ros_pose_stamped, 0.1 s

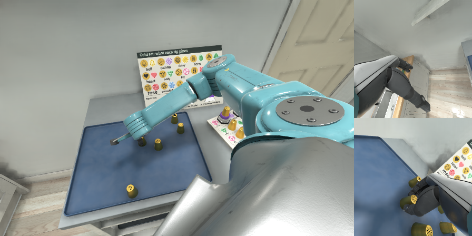R 478 -290 856, 0 0 -100, 81 -59 0, 25, tips 15 24 124, 21 64 126, 4 64 125. L 520 226 1426, 0 0 -100, -100 0 0, 96, tips 15 12 123, 21 -106 124, 4 -106 125. Base. Head -52 46. Camera 104 -63 1405, 43 -55 -72, -79 -62 0
right_pose: {position: {x: 0.4778, y: -0.2901, z: 0.8560}, orientation: {x: 0.892, y: 0.451, z: -0.002, w: 0.000}}
right_gripper: {position: 0.0250}
right_thumb: {thumb_x: 0.0155, thumb_y: 0.0242, thumb_z: 0.1242}
right_index: {index_x: 0.0212, index_y: 0.0642, index_z: 0.1257}
right_middle: {middle_x: 0.0037, middle_y: 0.0643, middle_z: 0.1251}
left_pose: {position: {x: 0.5205, y: 0.2258, z: 1.4264}, orientation: {x: 0.707, y: -0.707, z: -0.001, w: 0.001}}
left_gripper: {position: 0.0960}
left_thumb: {thumb_x: 0.0152, thumb_y: 0.0120, thumb_z: 0.1231}
left_index: {index_x: 0.0212, index_y: -0.1057, index_z: 0.1242}
left_middle: {middle_x: 0.0041, middle_y: -0.1062, middle_z: 0.1253}
base: {forward: 0.0000, left: 0.0000, turn_left: 0.000}
head: {pan: -0.907, tilt: 0.803}

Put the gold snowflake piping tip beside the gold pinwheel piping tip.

right_pose: {position: {x: 0.4776, y: -0.2900, z: 0.8559}, orientation: {x: 0.892, y: 0.451, z: -0.002, w: 0.000}}
right_gripper: {position: 0.0080}
right_thumb: {thumb_x: 0.0155, thumb_y: 0.0372, thumb_z: 0.1222}
right_index: {index_x: 0.0212, index_y: 0.0612, index_z: 0.1247}
right_middle: {middle_x: 0.0037, middle_y: 0.0593, middle_z: 0.1241}
